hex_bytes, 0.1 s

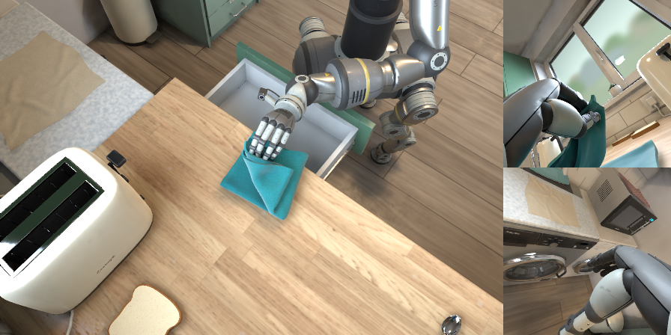R -158 581 932, -1 100 0, -100 -1 -9, 81, tips 13 -10 103, 18 89 104, 3 89 105, -11 90 102, -24 88 86. L -18 712 376, -48 36 -80, 9 93 36, 0, tips 22 -42 101, 18 -52 106, 5 -40 102, -11 -41 102, -23 -44 92. Camera 1696, -3 90 43, 100 4 0

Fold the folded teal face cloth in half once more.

80080080080080080000080080080080080080080080080080080080080080080084281C80E7D180285BFFF800800800800800800800800800800800800800800800
